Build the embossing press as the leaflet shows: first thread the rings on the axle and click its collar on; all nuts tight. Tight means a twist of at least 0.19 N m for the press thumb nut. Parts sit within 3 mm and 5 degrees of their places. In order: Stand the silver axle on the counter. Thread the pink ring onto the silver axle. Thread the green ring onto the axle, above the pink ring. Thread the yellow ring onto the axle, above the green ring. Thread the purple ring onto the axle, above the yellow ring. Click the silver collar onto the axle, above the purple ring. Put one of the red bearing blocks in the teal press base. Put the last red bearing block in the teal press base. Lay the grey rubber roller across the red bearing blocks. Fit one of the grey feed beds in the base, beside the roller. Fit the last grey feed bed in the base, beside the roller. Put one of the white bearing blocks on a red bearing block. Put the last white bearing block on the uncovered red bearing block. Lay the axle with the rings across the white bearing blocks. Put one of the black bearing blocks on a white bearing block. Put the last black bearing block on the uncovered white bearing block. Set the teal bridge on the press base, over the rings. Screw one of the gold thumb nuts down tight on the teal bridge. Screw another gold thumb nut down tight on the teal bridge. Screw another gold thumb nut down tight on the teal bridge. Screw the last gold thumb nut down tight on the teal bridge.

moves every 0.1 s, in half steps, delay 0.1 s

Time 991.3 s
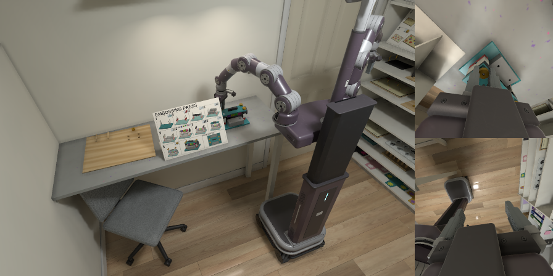C540 R731693613501600500594499534094e693602566 L509746611499600501561500579023e544644570

L503498497498552499500
L503498497498544499500
L503498497500534500500
L503498497500520500500
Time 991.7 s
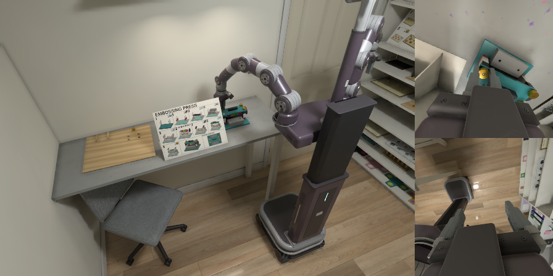C540 R731693613501600500594499534094e693602566 L509746611499600501585500552023e544644570

hold
hold
L503498497500500500515
L503498497500500500512
